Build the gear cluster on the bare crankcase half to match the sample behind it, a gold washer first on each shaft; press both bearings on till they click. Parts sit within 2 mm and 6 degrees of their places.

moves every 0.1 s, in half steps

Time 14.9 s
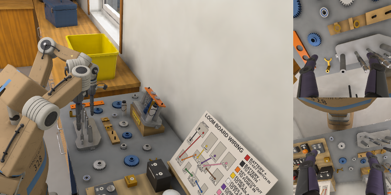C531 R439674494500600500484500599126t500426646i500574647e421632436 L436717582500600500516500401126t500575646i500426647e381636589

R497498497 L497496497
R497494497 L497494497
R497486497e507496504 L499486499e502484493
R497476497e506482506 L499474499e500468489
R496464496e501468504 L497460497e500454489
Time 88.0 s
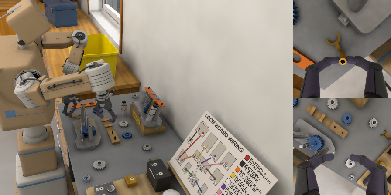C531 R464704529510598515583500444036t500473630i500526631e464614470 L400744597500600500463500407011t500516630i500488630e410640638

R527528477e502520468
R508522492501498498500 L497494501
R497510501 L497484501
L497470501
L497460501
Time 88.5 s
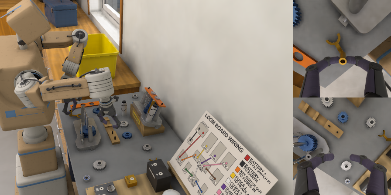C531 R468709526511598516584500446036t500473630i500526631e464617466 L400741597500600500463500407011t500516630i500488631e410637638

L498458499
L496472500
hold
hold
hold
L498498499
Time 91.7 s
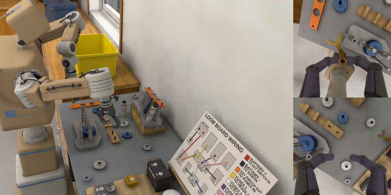C531 R468709526511598516584500445036t500473630i500526631e465617467 L410706580500600503579502438011t500516630i500488630e408610625

L507472483502464501500
L507478483502464501500
L506484485500466500500
L504496491500476500500
L500506496500488500500t500487492i500522484
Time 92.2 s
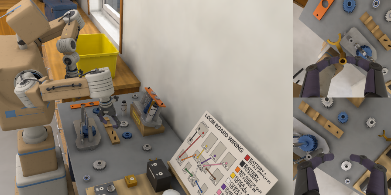C531 R468709526511598516584500445036t500473630i500526631e465617467 L412701576498600503593503464011t500516630i500488630e407607622

L498508499
hold
hold
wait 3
L497498503
L496498505
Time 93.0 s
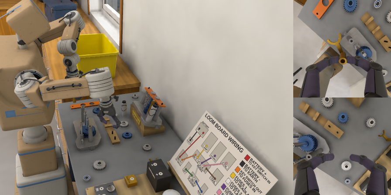C531 R468709526511598516584500445036t500473630i500526631e465617467 L413703576498600503594503465011t500516630i500488630e408608621

hold
hold
hold
B500500497
B501498486
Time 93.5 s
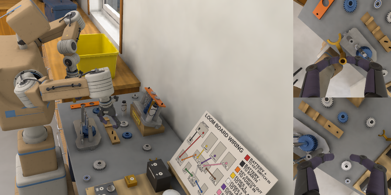C531 R468709526511598516583500445036t500473630i500526631e464617466 L413703576498600503594503465011t500516630i500488630e408608622

B502496471
B503494457
B504492443
B504490434
B504489426
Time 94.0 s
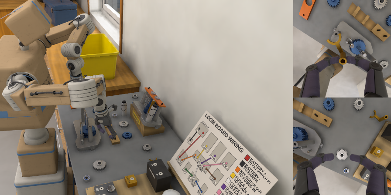C531 R466709504514598514572500431036t500473630i500526631e453617448 L421703564499600503586503448011t500516630i500488630e423608611

B504489424
B505489424
B504489429
B504490437
B503492446
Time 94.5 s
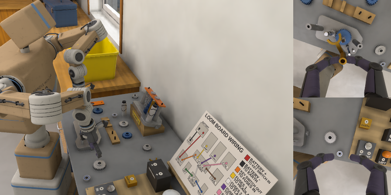C531 R458709477517598511554500416036t500473630i500526631e430617424 L428703546500600504571503430011t500516630i500488630e442608589

B502495461
B501496476
hold
hold
hold
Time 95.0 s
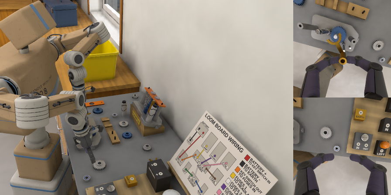C531 R454709469517598509547500412036t500473630i500526631e422617418 L429703540500600504566503425011t500516630i500488630e447608582

hold
hold
L496494498
L496494498500500498500
L498508500
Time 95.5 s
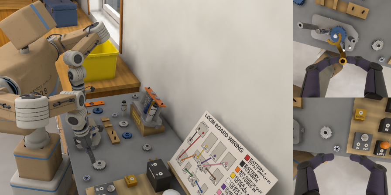C531 R454709469517598509547500412036t500473630i500526631e422617418 L429703539501600504566502425011t500516630i500488630e446608581

L498524502
L498526502
L498518502
hold
L496500502
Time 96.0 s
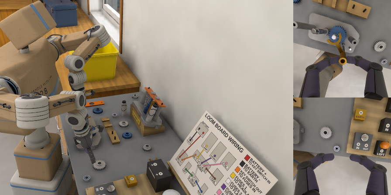C531 R454709469517598509548500412036t500473630i500526631e422617418 L429708539501600504566502425011t500516630i500488630e447612580

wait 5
L498498500
hold
hold
hold
hold
Lt500487493i500522483
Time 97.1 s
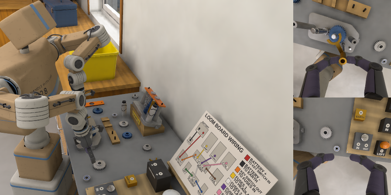C531 R454709469517598509548500412036t500473630i500526631e422617418 L429708539501600504566502425011t500516630i500488630e447612579

hold
hold
L498502502502494498500
L498510502506490495500
L498516502504492496500
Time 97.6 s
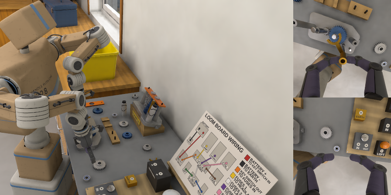C531 R454709469517598509548500412036t500473630i500526631e422617418 L429709539502600506569503428011t500516630i500488630e447612577

L498522502502496498500
L498534502
L498548502
L498556502
L498554502
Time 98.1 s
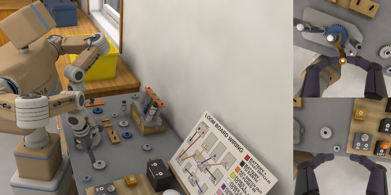C531 R454709469517598509548500412036t500473630i500526631e422617418 L429721539502600507570503428011t500516630i500488630e448620574

L498548502
L498538502
L498526502
L498518502
hold
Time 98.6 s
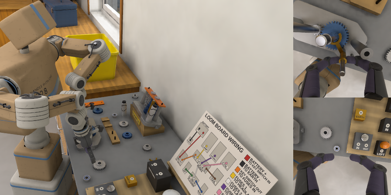C531 R454709469517598509548500412036t500473630i500526631e422617418 L429729539503600507570503428011t500516630i500488630e449628572

hold
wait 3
Lt500493497i500512493
L498496502t500501500i500501500
L498494502t500502500i500498500
L498490502t500504500i500496500
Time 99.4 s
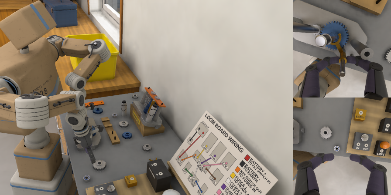C531 R454709469517598509548500412036t500473630i500526631e422617418 L429729539503600506570503428014t500518630i500487631e449628572

L498476504t500510501i500488499
L498458504t500512500i500486499
L501438512t500506500i500490500
L509428525500502500500e498440534
L524438554502506498500
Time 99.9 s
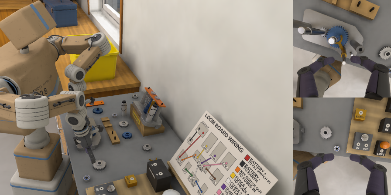C531 R454709469517598509548500412036t500473630i500526631e422617418 L430718541503600506569502428037t500528630i500474630e449619576

L539454578504508498500
L547474596504510498500
L549484601504510496500
L547494601504510496500
L549496601504510496500
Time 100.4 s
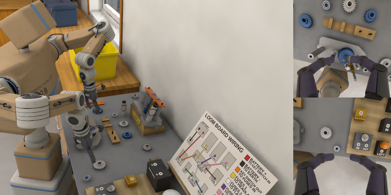C531 R454709469517598509548500412036t500473630i500526631e422617418 L442711564507599508563502423037t500527630i500474630e451612600

L549502599506510495500
L549504601505510493500e488504596
L549506601503510494500e481506599
L549506599503510494500e474510597
L549510601503510494500e470518596
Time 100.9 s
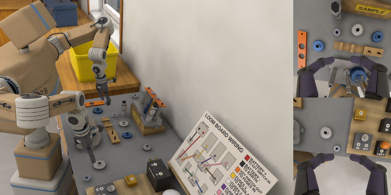C531 R454709469517598509548500412036t500473630i500526631e422617418 L455713590512599509556501417037t500527630i500474630e447613626

L549512601503510494500e464520592
L549512599503512494500e461526585
L549514597503512494500e459540581
L549516599503510494500e456544577
L551518599503510494500e455548569
